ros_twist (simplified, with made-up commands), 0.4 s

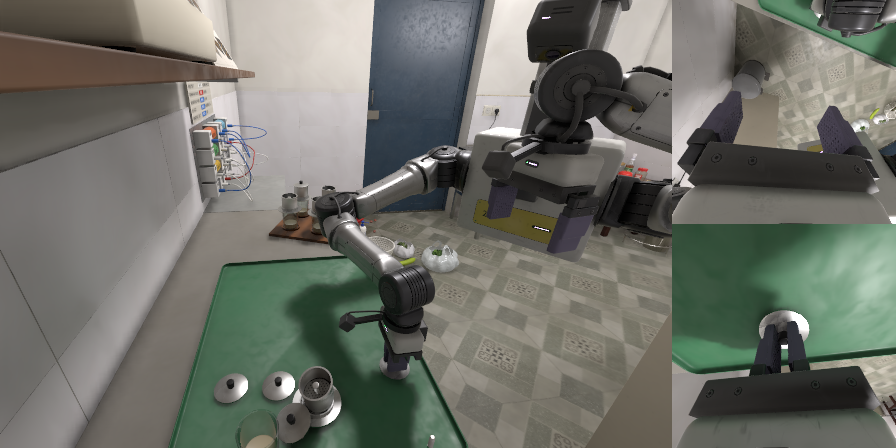R 530 -68 826, 0 0 -100, -63 -78 0, 12. L 475 71 1153, 0 0 -100, -52 -86 0, 94. Base. Camera 940 123 1329, -68 -59 -43, -66 75 2

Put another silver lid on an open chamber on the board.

right_twist: {linear: {x: -0.006, y: -0.008, z: 0.079}, angular: {x: 0.00, y: 0.00, z: 0.00}}
right_gripper: {position: 0.007}
left_twist: {linear: {x: 0.000, y: 0.000, z: 0.000}, angular: {x: 0.00, y: 0.00, z: 0.00}}
left_gripper: {position: 0.094}
cmd_vel: {linear: {x: 0.000, y: 0.000}, angular: {z: 0.000}}
